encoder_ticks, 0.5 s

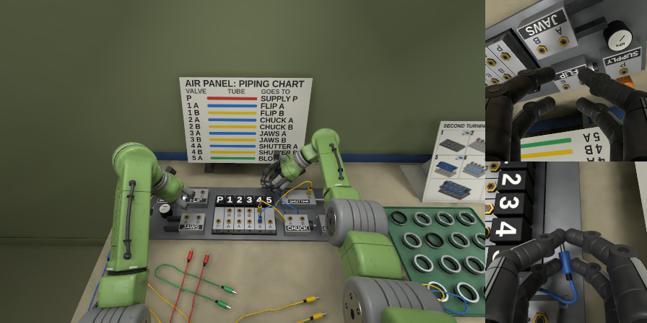R joints 5 39 28 20 75 -110 29, 659 -90 69, 1 64 -77, 100 0 0, 0, tips 19 -6 146, 18 6 146, -18 11 147, -18 -12 147. L joints 4 -27 86 58 53 -124 -73, 536 190 148, 31 -15 -94, 42 91 0, 22, tips 18 19 147, 18 -19 146, -18 -19 146, -18 19 146. Torso joints 775. Base. Head 0 46. Camera 116 0 743, 70 0 -72, 0 -100 0
2108,2493,2362,2277,2906,794,2383,0,19,-6,146,18,6,146,-18,11,147,-18,-12,147,2097,1746,3031,2703,2652,637,1218,22,18,19,147,18,-19,146,-18,-19,146,-18,19,146,775,0,0,2048,2048,2568

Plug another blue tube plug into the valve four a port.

2136,2441,2422,2285,2939,749,2396,0,19,-3,145,18,2,144,-18,4,145,-18,-5,144,2097,1746,3031,2704,2652,638,1218,22,18,19,147,18,-20,147,-18,-20,147,-18,19,146,775,0,0,2048,2048,2569
